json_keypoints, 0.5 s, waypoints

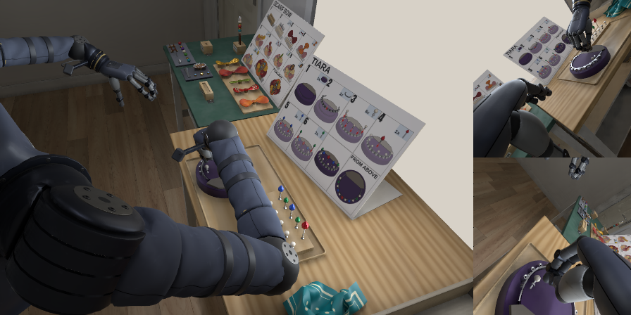R 532 50 83, 19 7 -98, 40 90 14, 0, tips 15 56 115, 21 44 118, 5 45 115, -10 40 66, -21 39 60. L 547 365 145, 15 -31 -94, -41 85 -35, 96, tips 15 12 123, 21 -106 124, 4 -106 125, -13 -107 122, -28 -104 102. Base. Camera 7 -477 738, 59 47 -66, 63 -78 1
{"right": {"points": [509.3, 41.7, 200.4, 528.2, 40.6, 81.5, 536.3, 58.7, 84.2], "thumb": [15.1, 56.0, 114.8], "index": [21.3, 44.4, 117.6], "middle": [5.1, 44.8, 114.8], "ring": [-9.9, 39.8, 65.6], "little": [-21.2, 38.9, 60.0]}, "left": {"points": [529.5, 402.8, 257.7, 523.6, 414.3, 125.1, 570.9, 316.3, 165.2], "thumb": [15.0, 12.0, 123.1], "index": [21.1, -105.7, 124.2], "middle": [4.0, -106.2, 125.3], "ring": [-12.6, -106.9, 121.5], "little": [-28.2, -104.4, 102.2]}, "base": [0.0, 0.0, 0.000]}

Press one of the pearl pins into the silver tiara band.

{"right": {"points": [533.0, 55.0, 205.3, 546.7, 26.0, 87.3, 552.7, 72.6, 85.9], "thumb": [15.4, 24.1, 124.3], "index": [25.3, 66.3, 125.6], "middle": [6.1, 65.7, 124.9], "ring": [-10.0, 40.4, 65.4], "little": [-21.2, 38.9, 60.1]}, "left": {"points": [529.4, 403.0, 257.7, 523.5, 414.5, 125.1, 570.8, 316.5, 165.2], "thumb": [15.0, 11.9, 123.1]}}
